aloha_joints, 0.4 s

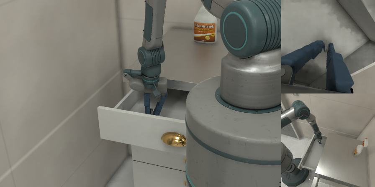R joints -5 68 98 -1 6 30, 584 48 766, 13 1 -99, 40 92 6, 16. Torso joints 330. Camera -699 552 1556, 84 -31 -46, -37 -93 -5
[-0.088, 1.194, 1.709, -0.025, 0.102, 0.523, 0.17, 0.330]

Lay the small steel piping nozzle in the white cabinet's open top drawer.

[-0.088, 1.230, 1.683, -0.027, 0.092, 0.526, 0.51, 0.330]
